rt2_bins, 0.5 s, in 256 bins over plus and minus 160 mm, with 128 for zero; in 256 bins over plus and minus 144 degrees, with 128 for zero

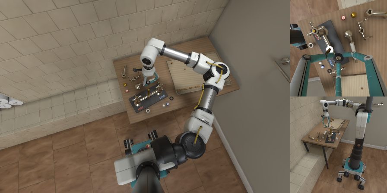R 499 -174 953, -1 0 -100, 74 -68 0, 31, tips 0 -22 199, 19 11 199, -19 11 198. Base. Camera 85 -25 1815, 34 -10 -93, -30 -95 0

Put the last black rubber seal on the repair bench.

0 197 113 69 128 128 128 232 128 128 128 128 128 128 128 128 128 128 128 128
